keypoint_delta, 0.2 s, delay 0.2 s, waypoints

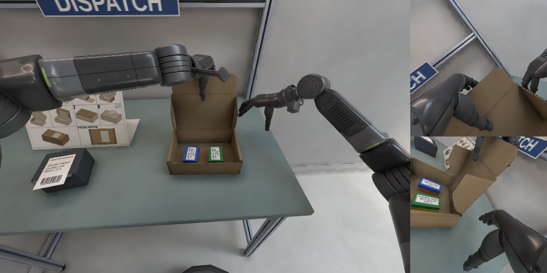R 191 389 498, -14 98 10, -81 -18 56, 96, tips 15 -12 123, 21 105 124, 4 107 125, -12 107 122, -28 105 102. L 10 244 511, 16 87 46, -29 49 -82, 92, tips 15 6 124, 21 -99 126, 4 -102 125, -13 -102 122, -28 -101 104. Base. Head -4 40. Camera 492, 0 69 72, 100 0 0

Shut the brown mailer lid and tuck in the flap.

R501501501498500497499499498t500500500i500500500m500501500r500501500l500499500 L499534493516481546496495490t500486500i500511499m500514500r500516500l500512505 B500500500 E502500
